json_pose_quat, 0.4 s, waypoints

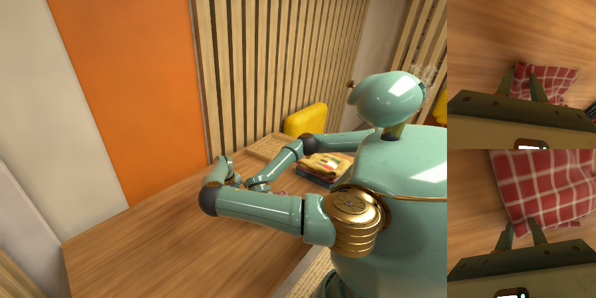R 412 124 793, 7 -21 -97, 2 -98 21, 34. L 568 128 793, -7 -21 -98, 2 -98 21, 34. Base. Camera 32 613 1477, 67 -55 -50, -66 -75 -6
{"right": {"position": [0.412, 0.124, 0.793], "rotation": [0.106, 0.994, 0.012, 0.034], "gripper": 0.034}, "left": {"position": [0.568, 0.128, 0.793], "rotation": [0.105, 0.994, 0.007, -0.034], "gripper": 0.034}, "base": [0.000, 0.000, 0.000]}

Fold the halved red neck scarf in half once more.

{"right": {"position": [0.410, 0.116, 0.838], "rotation": [0.096, 0.995, 0.012, 0.038]}, "left": {"position": [0.570, 0.120, 0.832], "rotation": [0.096, 0.995, 0.007, -0.030]}}
